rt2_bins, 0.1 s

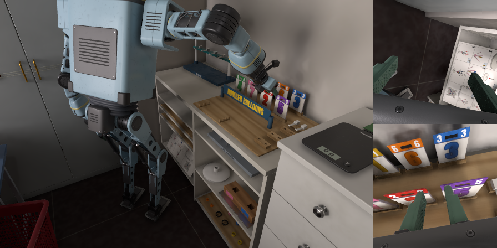R 232 -689 920, 61 -37 -70, -53 -85 0, 30. L 132 298 441, 55 -22 -80, 66 -48 58, 110. Base. Camera -882 -819 1435, 74 39 -55, 45 -89 -3

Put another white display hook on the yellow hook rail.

0 116 114 122 128 128 127 186 128 128 128 128 128 128 0 128 128 128
